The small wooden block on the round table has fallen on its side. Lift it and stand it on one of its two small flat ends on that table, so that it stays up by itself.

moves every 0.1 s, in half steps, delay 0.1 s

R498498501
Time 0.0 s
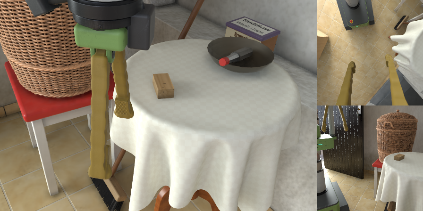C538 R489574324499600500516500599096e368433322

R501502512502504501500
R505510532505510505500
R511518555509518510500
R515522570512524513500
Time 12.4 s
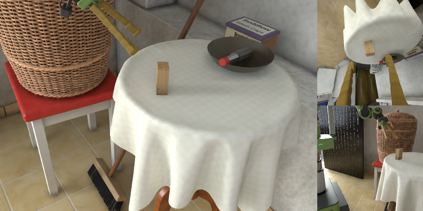C538 R490593435571571499500502600096e381447370

hold
hold
hold
hold
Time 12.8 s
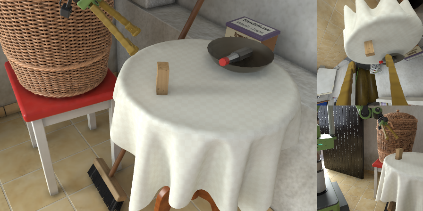C538 R490593435571571499500502600096e381447370

done
